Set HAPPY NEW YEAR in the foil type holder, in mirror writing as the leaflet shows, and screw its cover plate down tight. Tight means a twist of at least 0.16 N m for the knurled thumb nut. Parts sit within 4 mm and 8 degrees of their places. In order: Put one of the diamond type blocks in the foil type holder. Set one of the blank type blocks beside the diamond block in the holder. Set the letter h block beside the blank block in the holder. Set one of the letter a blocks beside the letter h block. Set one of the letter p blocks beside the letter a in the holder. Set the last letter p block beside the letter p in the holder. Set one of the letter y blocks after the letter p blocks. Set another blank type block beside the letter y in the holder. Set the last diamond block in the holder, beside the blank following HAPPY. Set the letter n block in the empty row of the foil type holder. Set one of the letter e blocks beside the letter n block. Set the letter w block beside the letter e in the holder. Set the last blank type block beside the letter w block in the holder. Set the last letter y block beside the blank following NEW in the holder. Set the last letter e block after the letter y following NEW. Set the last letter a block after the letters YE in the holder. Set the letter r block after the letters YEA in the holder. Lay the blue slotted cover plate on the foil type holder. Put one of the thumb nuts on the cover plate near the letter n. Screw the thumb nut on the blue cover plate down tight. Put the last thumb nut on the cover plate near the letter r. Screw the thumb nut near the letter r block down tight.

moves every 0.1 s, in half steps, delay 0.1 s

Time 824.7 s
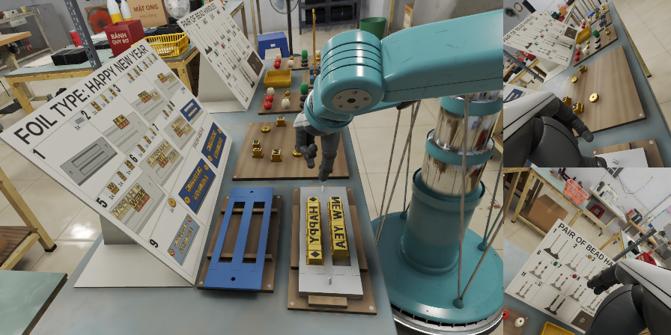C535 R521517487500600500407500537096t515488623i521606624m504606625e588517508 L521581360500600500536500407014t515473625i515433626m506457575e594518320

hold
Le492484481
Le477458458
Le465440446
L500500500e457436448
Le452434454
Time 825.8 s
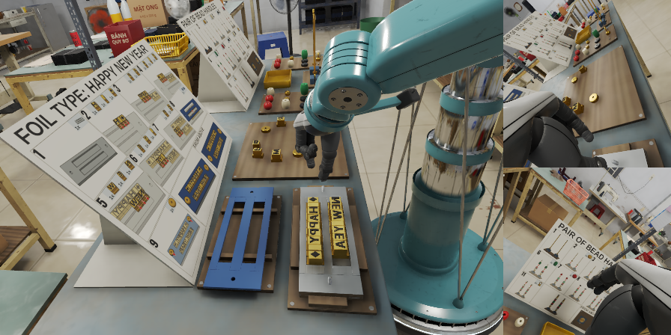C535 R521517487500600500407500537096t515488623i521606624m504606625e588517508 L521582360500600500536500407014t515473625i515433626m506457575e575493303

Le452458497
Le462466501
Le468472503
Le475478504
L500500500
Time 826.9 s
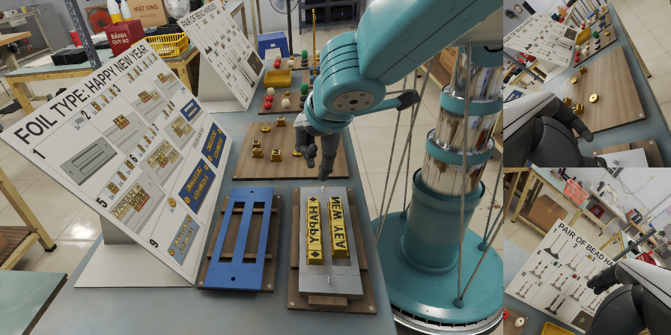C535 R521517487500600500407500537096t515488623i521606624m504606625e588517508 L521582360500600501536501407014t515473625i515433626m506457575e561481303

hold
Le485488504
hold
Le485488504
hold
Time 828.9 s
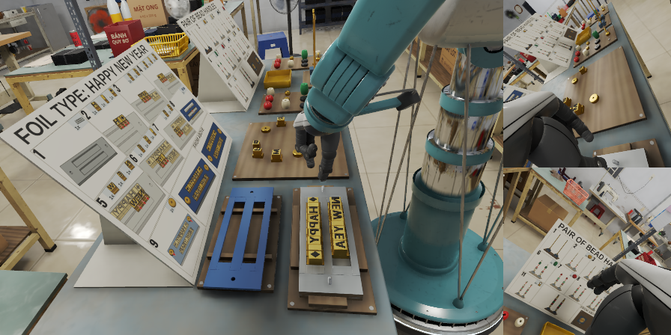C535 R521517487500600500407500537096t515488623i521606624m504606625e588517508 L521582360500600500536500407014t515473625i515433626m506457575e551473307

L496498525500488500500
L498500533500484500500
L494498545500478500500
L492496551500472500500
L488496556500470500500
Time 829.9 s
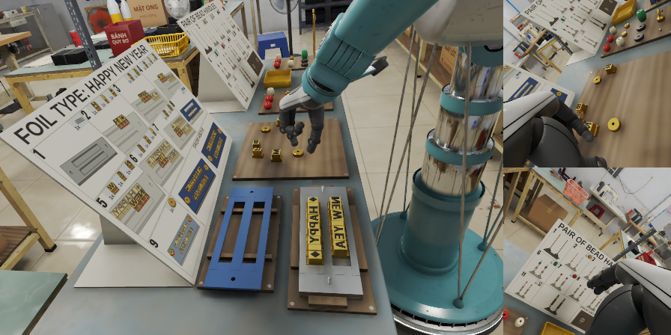C535 R521517487500600500407500537096t515488623i521606624m504606625e588517508 L517581384501600500572500430014t515473625i515433626m506457575e548489313

L489500554499470502500
L491502556500470500500
L491502556500470500500
L491500556500472500500
L491498558500472500500
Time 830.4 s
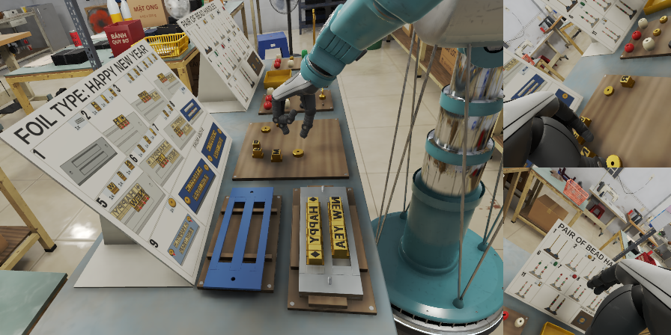C535 R521517487500600500407500537096t515488623i521606624m504606625e588517508 L515582397500600500587500450014t515473625i515433626m506457575e546499321

L493498560500470500500
L493500560499470502500
L491502558499472502500
L490502557500472500500e490538570
L490500557500472500500e492532571
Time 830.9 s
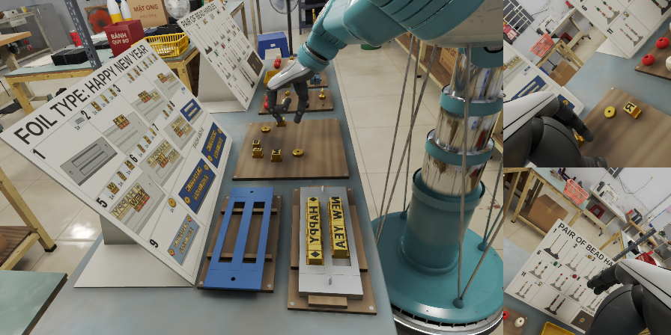C535 R521517487500600500407500537096t515488623i521606624m504606625e588517508 L513582413500600500597500475014t515473625i515433626m506457575e543512336

L491500556500480500500e495526566
L492502554e494520558
L492500547
L494500538
L494506528
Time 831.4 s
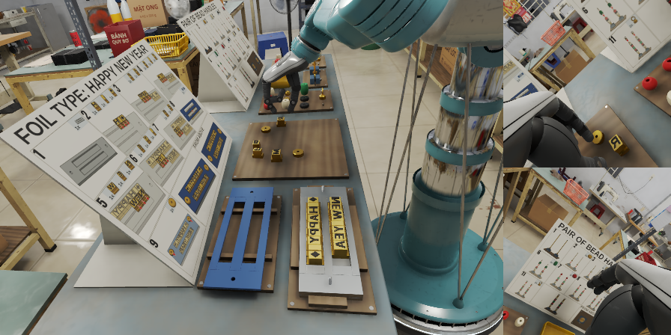C535 R521517487500600500407500537096t515488623i521606624m504606625e588517508 L510582428500600500599500489014t515473625i515433626m506457575e541519354

L496512519
L499516512
L499520504
L500520500
L500514500
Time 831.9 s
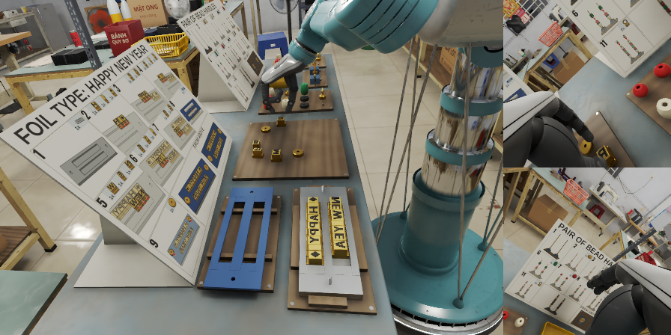C535 R521517487500600500407500537096t515488623i521606624m504606625e588517508 L509585432500600500599500489014t515473625i515433626m506457575e542520358

L500508500
hold
hold
hold
L501502498
L500504497
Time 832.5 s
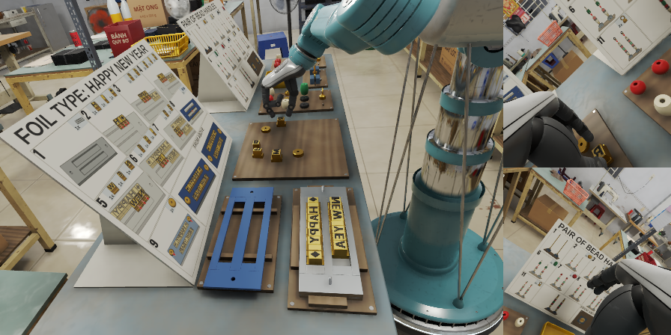C535 R521517487500600500407500537096t515488623i521606624m504606625e588517508 L510587432500600500599500489014t515473625i515433626m506457575e543521358

L500510497
L500514497
L501514498
L500512500
L499510502
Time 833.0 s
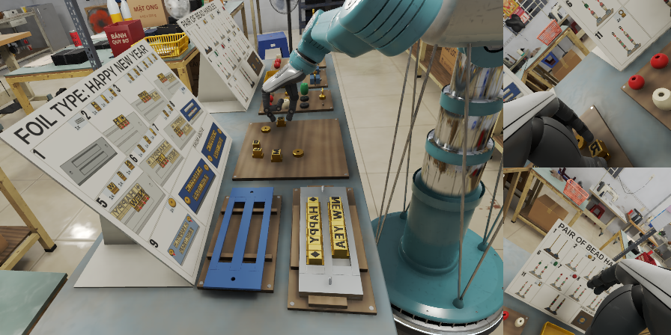C535 R521517487500600500407500537096t515488623i521606624m504606625e588517508 L510590431500600500599500489014t515473625i515433626m506457575e544521358

L499508502
hold
hold
Lt500496500i500504500
Lt500494500i500506500
Li500506500
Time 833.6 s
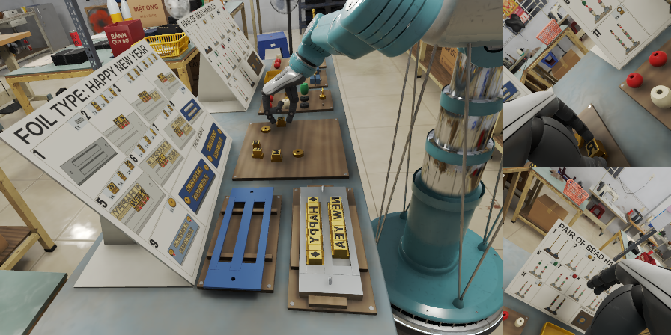C535 R521517487500600500407500537096t515488623i521606624m504606625e588517508 L509591432500600500599500489013t515473625i515433626m506457574e544522359

Lt500495500i501507500
Lt500499499i500502499
Lt501495498i501506498m500500499
Lt501493498i501507498m500500497
hold
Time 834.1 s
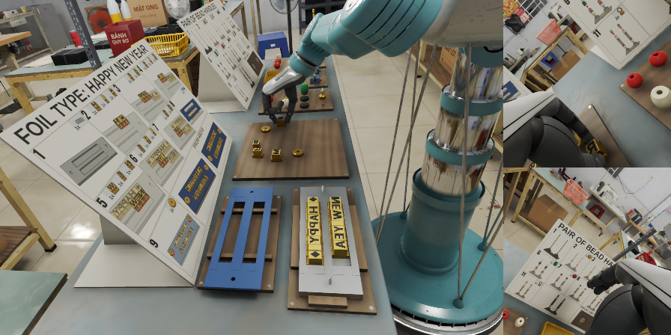C535 R521517487500600500407500537096t515488623i521606624m504606625e588517508 L509591432500600500599500489006t515468624i515439626m507457574e544522359

Lm500500497
Li501506498m500500497
Lm500500497
hold
Lm500500497
hold
Lm500500497
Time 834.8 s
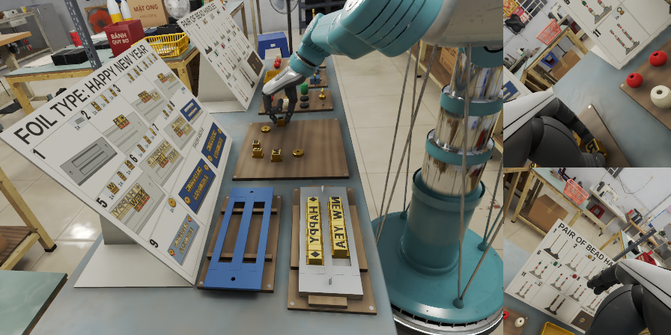C535 R521517487500600500407500537096t515488623i521606624m504606625e588517508 L509591432500600500599500489006t515468624i516439626m507456568e544522359

L500498500
L500496500
L500494500m500499499
L500492500
L500490500
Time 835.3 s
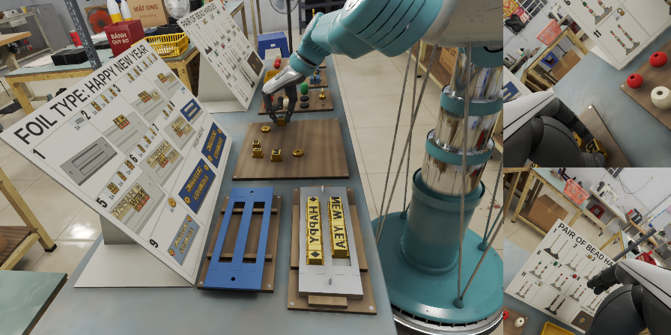C535 R521517487500600500407500537096t515488623i521606624m504606625e588517508 L510591432500600500599500489006t515468624i516439626m507456565e544521358

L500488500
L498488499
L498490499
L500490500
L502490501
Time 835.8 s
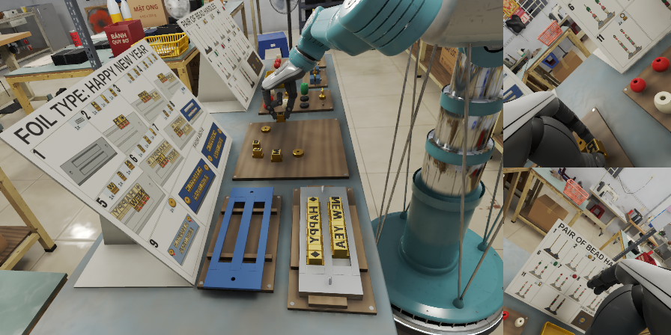C535 R521517487500600500407500537096t515488623i521606624m504606625e588517508 L509588431500600500599500488006t515468624i516439626m507455565e543521358

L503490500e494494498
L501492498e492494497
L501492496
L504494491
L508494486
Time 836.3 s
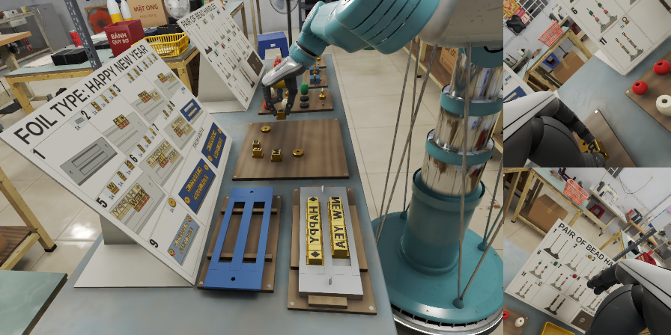C535 R521517487500600500407500537096t515488623i521606624m504606625e588517508 L510586431500600500599500489006t515468624i516439626m507455565e542520357

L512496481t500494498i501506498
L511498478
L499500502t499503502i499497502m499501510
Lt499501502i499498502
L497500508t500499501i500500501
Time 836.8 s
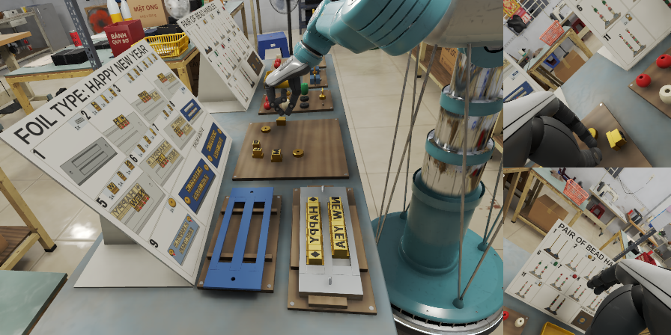C535 R521517487500600500407500537096t515488623i521606624m504606625e588517508 L511585429500600500599500488000t515463624i516444625m506457570e543520354

Lt500495500i500505500
Lt500495500
Lt500499500i500502500
L500500500497500500500t500509500i499491500
L499500502494502501500t500515500i499486500
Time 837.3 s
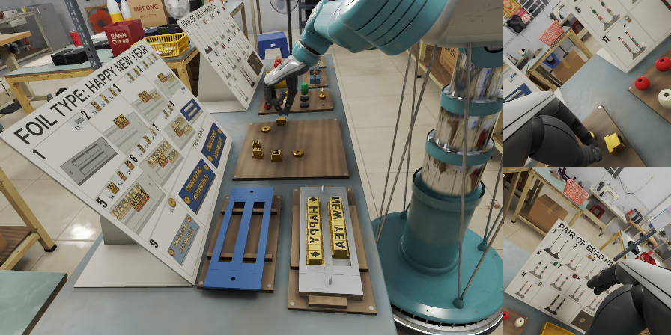C535 R521517487500600500407500537096t515488623i521606624m504606625e588517508 L511585429500600500599500489000t515460625i516446626m506456575e543520354

L499500504492502501500i499487500
L501500508488504503500
L502498511482506504500
L502500514476506505500
L499502514474506505500
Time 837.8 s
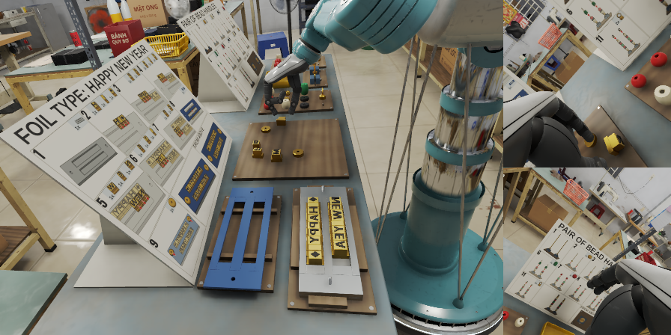C535 R521517487500600500407500537096t515488623i521606624m504606625e588517508 L511585430498600490599501485015t515474624i515433626m506456575e542520359

L499504514474506505500
L499504514474508505500
L499506514476508505500
L501508516476506505500
L501510516474506505500
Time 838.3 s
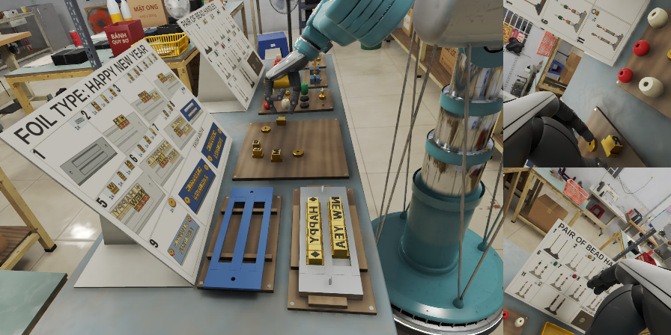C535 R521517487500600500407500537096t515488623i521606624m504606625e588517508 L511585433492594468598501479016t515475625i515432626m506456575e541521372

L502510514476506505500e501496548
L502508511482506504500
L500506507488504503500
L499506504490502503500
L499504504494502501500
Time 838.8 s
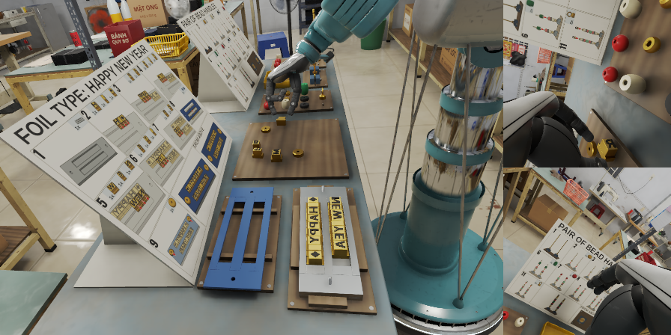C535 R521517487500600500407500537096t515488623i521606624m504606625e588517508 L511587435486586451597501474016t515475625i515432626m506456575e542521384

hold
hold
hold
hold
L500504500
L501508498
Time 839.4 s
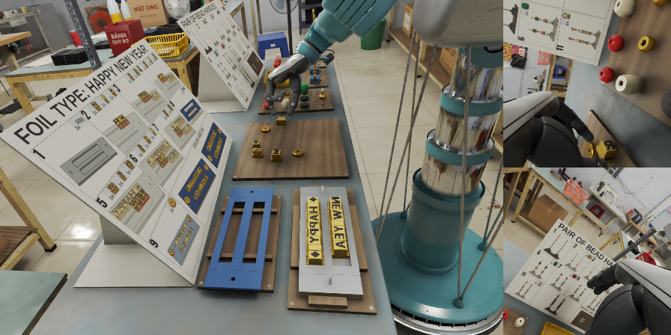C535 R521517487500600500407500537096t515488623i521606624m504606625e588517508 L510588436486585449596500473016t515475625i515432626m506456575e543521385

L501510498
L500510500
L500512500
L500512500
L500510500
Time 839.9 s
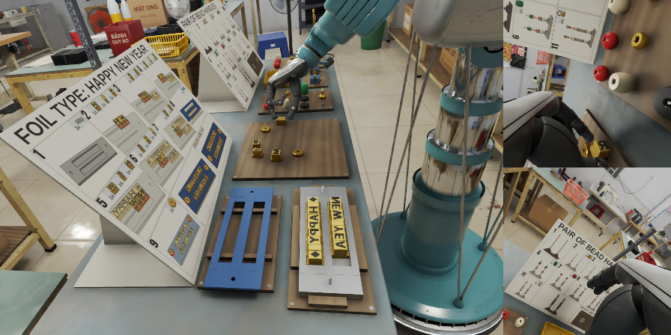C535 R521517487500600500407500537096t515488623i521606624m504606625e588517508 L511591436486585449596500473016t515475625i515432626m506456575e544521386

L499508502
hold
L500502500
hold
L500500500
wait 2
L502500501
Lt500494500i500505500
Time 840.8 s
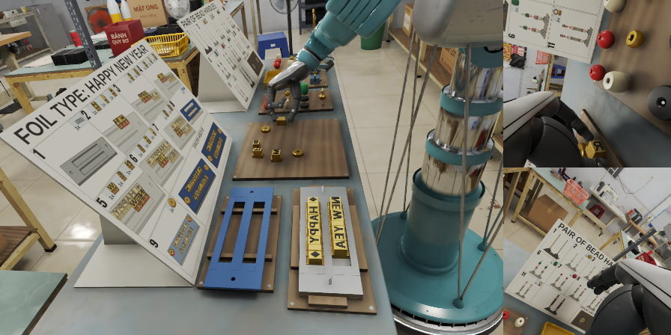C535 R521517487500600500407500537096t515488623i521606624m504606625e588517508 L511592436486585449596500473016t515475625i515432626m506456575e544522386

L503500500i500506500
Lt500494500i500506500
Lt500495500i500507500
Lt500495500i500503500
Lt500497499i501505498m500500499
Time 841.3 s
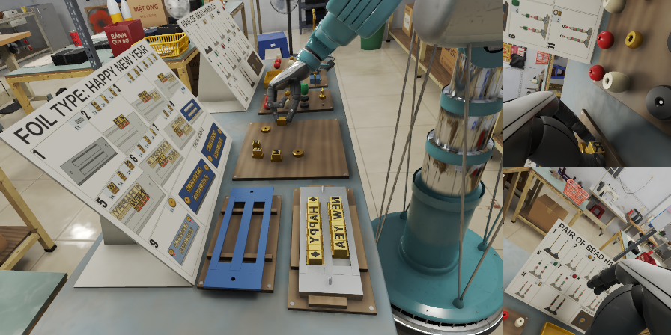C535 R521517487500600500407500537096t515488623i521606624m504606625e588517508 L511592436486585449596500473006t515469625i515439626m506456575e544522386

Lt500494498i501507497m500500497
hold
Lt501492498i501508498m500500497
Lm500500497
hold
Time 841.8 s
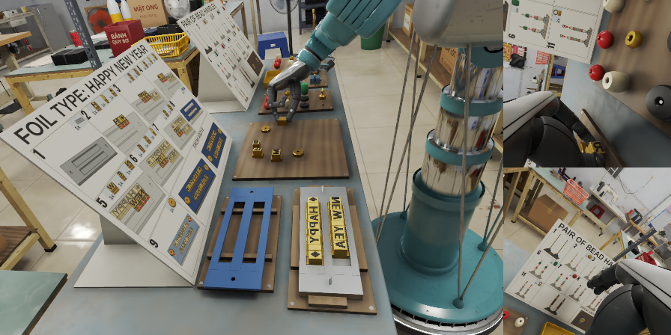C535 R521517487500600500407500537096t515488623i521606624m504606625e588517508 L511592436486585449596500473006t515469625i516440626m506456571e544522386

Li501507498m500500497
hold
Lm500500497
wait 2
L500500500503500500500
L498500499506500499500
L497498498507500498500m500500499
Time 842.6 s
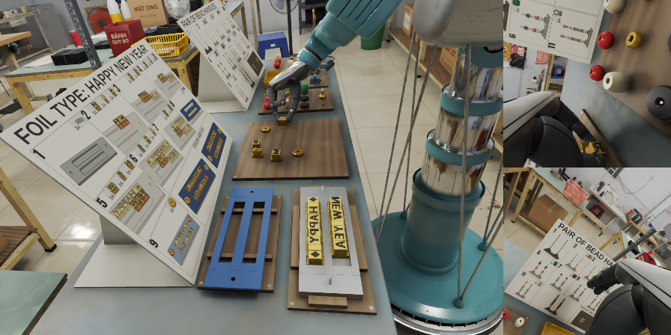C535 R521517487500600500407500537096t515488623i521606624m504606625e588517508 L511592436486586450596501473006t515469625i516440626m506456567e544522386

L496498495511500496500
L496498495514500495500
L498498493518500496500
L499496494521500496500
L499496492522500494500
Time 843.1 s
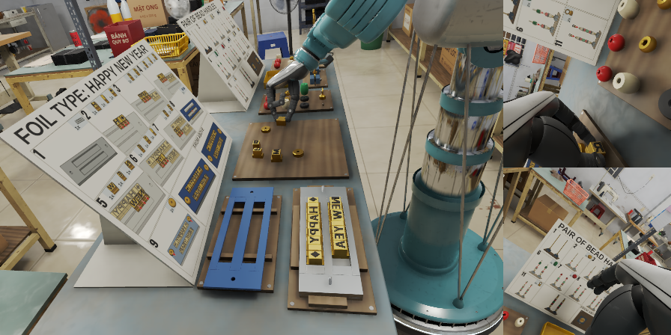C535 R521517487500600500407500537096t515488623i521606624m504606625e588517508 L510592435489592463596501473006t515469625i516440626m506456566e542522377

L499496492523500492500
L499496492523500492500e492492454
L498496493525498494500
L498496493525500494500
L499498492523500492500
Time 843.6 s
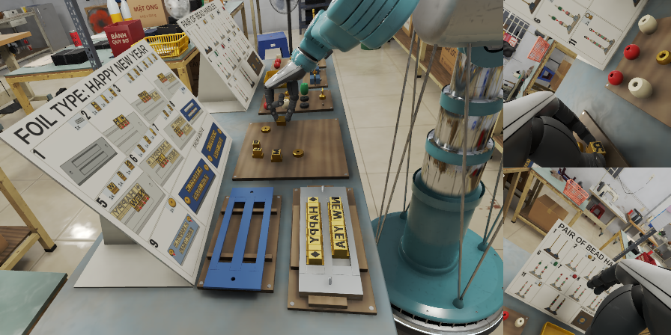C535 R521517487500600500407500537096t515488623i521606624m504606625e588517508 L510591434495599485596500473006t515469625i516440626m506456566e541521365

L499500492523500492500
L497500490523500492500
L497500490525500494500
L497500490524500495500
L499500492522500494500
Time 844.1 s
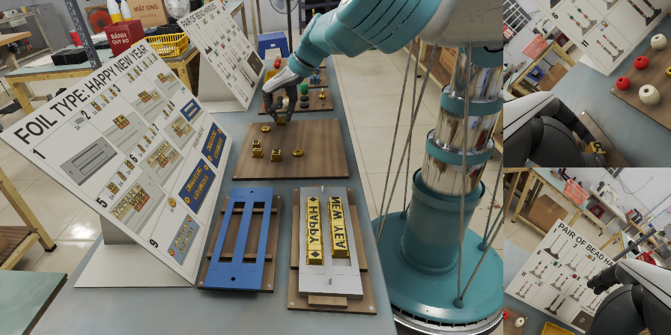C535 R521517487500600500407500537096t515488623i521606624m504606625e588517508 L510591432502600506596500473006t515469625i516440626m506456566e542519354

L499500492523500492500
L499500492525500494500
L498502489525500494500e505490466
L497502490523500492500
L497502490523500492500
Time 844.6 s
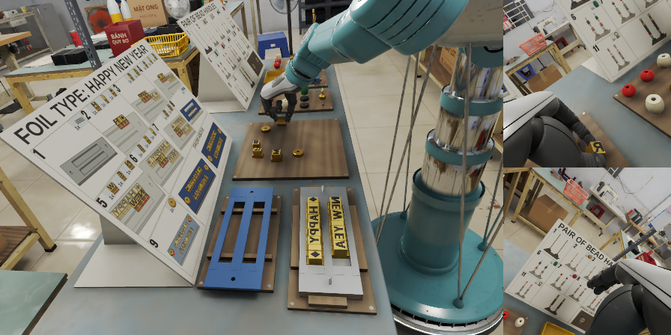C535 R521517487500600500407500537096t515488623i521606624m504606625e588517508 L510590431508596527596499473006t515468625i516440626m506456566e544517345

L497502490525500494500
L497502490524500495500
L498504493523500492500
L498504493523500492500
L498504493525500494500
